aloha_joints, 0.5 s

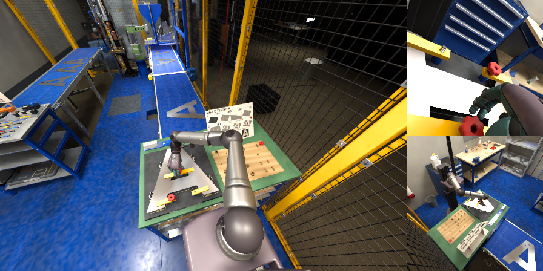R joints 21 91 69 70 131 -84 63, 498 154 90, 1 1 -100, -93 37 -1, 47, tips 15 15 124, 24 78 125, 6 78 125, -10 40 66, -21 40 59. Torso joints 860. Base. Camera 21 130 896, 66 -20 -72, -29 -96 0
[0.362, 1.591, 1.209, 1.230, 2.279, -1.473, 1.091, 0.49, 0.015, 0.015, 0.124, 0.024, 0.078, 0.125, 0.006, 0.078, 0.125, -0.010, 0.040, 0.066, -0.021, 0.040, 0.059, 0.860, 0.000, 0.000, 0.000]

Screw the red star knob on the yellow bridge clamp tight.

[0.092, 1.523, 1.104, 1.233, 1.925, -1.779, 0.223, 0.49, 0.015, 0.015, 0.124, 0.023, 0.077, 0.125, 0.007, 0.078, 0.125, -0.010, 0.040, 0.065, -0.021, 0.039, 0.060, 0.860, 0.000, 0.000, 0.000]
